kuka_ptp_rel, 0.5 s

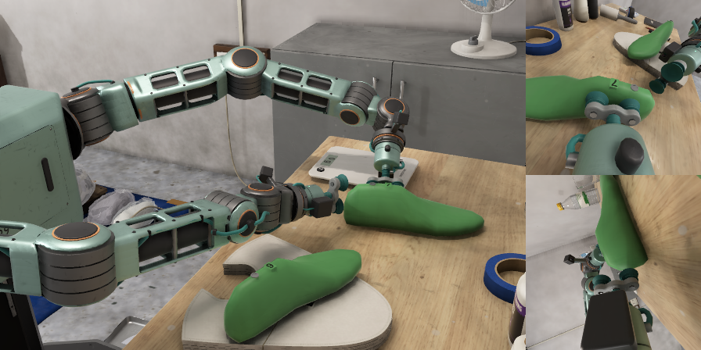R joints 89 -10 80 67 4 14 6, 612 320 82, 46 86 -21, -10 -19 -98, 40. L joints 105 50 50 52 1 -74 79, 678 395 63, 21 -85 -48, -97 -24 0, 40. Torso joints 450. Camera 944 -611 637, -42 78 -46, 89 45 -4

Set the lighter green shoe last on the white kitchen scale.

R: PTP_REL {A1 0.02, A2 0.44, A3 0.04, A4 0.46, A5 -0.16, A6 -0.01, A7 0.00}
L: PTP_REL {A1 0.39, A2 -0.07, A3 -0.27, A4 0.46, A5 0.16, A6 0.42, A7 0.06}
L: GRIP(0.0)
